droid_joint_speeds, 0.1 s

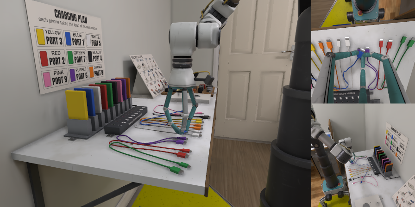R joints 45 35 -101 120 38 -80 39, 327 -44 35, 1 0 -100, 57 82 1, 7, tips 0 -22 198, 3 1 198, -5 2 198. Torso joints 520. Base. Camera 214 562 286, 30 -92 -25, -95 -30 -2

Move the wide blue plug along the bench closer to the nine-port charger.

[0.07, 0.07, -0.22, 0.13, -0.10, 0.07, -0.58, 0.89, 0.000, 0.000, 0.000, 0.000, 0.000, 0.000, 0.000, 0.000, 0.000, 0.000, 0.000, 0.000, 0.00]
